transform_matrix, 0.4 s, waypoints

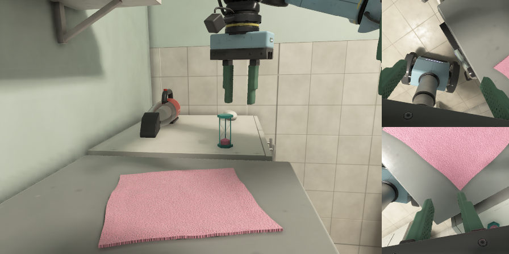R 360 -401 180, 0 -2 -100, 42 -91 2, 36. L 485 -43 224, 0 0 -100, 0 -100 0, 110. Camera 755 -10 238, -56 -80 -21, -82 58 -2
right matrix: 0.908 0.420 0.002 0.360 0.420 -0.907 -0.024 -0.401 -0.009 0.023 -1.000 0.180; gripper: 0.036
left matrix: 1.000 0.000 0.000 0.485 0.000 -1.000 0.001 -0.043 0.000 -0.001 -1.000 0.224; gripper: 0.110

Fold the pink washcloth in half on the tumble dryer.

right matrix: 0.592 0.805 0.025 0.399 0.806 -0.592 -0.028 -0.351 -0.008 0.036 -0.999 0.115
left matrix: 1.000 0.000 0.000 0.485 0.000 -1.000 0.000 -0.043 0.000 0.000 -1.000 0.224
